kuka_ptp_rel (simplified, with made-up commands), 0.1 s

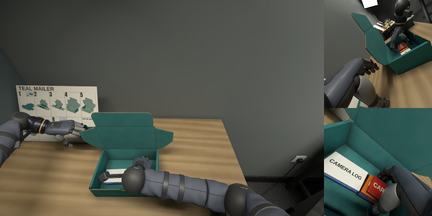R joints 41 2 -80 94 4 -92 79, 439 108 882, 0 0 -100, 100 2 0, 88, tips 15 -5 124, 21 98 125, 4 98 125, -12 98 122, -27 98 106. L joints 38 50 -24 56 113 -90 -91, 537 384 980, 7 -37 -93, -18 91 -37, 80, tips 15 1 124, 21 -94 125, 4 -94 125, -12 -95 122, -28 -96 106. Torso joints 799. Base. Camera 135 3 1520, 77 2 -64, 3 -100 0

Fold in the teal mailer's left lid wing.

R: PTP_REL {A1 -0.23, A2 0.04, A3 -0.13, A4 -0.32, A5 -0.22, A6 0.39, A7 0.10}
R: GRIP(88.0)
L: PTP_REL {A1 -0.48, A2 -0.01, A3 0.11, A4 0.88, A5 0.01, A6 0.50, A7 0.46}
L: GRIP(80.4)
